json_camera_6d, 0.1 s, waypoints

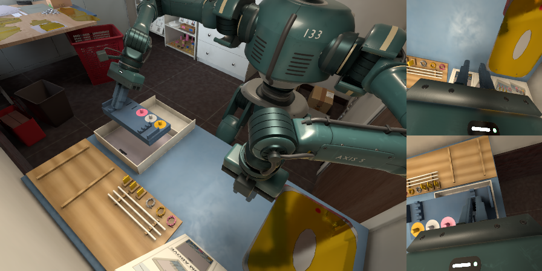R -283 -103 647, -41 87 27, -80 -49 35, 9. L 92 128 447, -2 62 78, 80 48 -36, 22. Base. Camera 1371, 8 -67 -74
{"right": {"position": [-0.283, -0.103, 0.647], "rotation": [-0.440, 0.072, -0.895, -0.799, -0.487, 0.353], "gripper": 0.009}, "left": {"position": [0.092, 0.128, 0.447], "rotation": [0.601, -0.618, 0.508, 0.799, 0.482, -0.358], "gripper": 0.022}, "base": [0.000, 0.000, 0.000]}

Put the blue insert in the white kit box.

{"right": {"position": [-0.270, -0.115, 0.671], "rotation": [-0.444, 0.083, -0.892, -0.798, -0.490, 0.352], "gripper": 0.000}, "left": {"position": [0.092, 0.128, 0.447], "rotation": [0.598, -0.618, 0.511, 0.801, 0.484, -0.353], "gripper": 0.022}, "base": [0.000, 0.000, 0.000]}
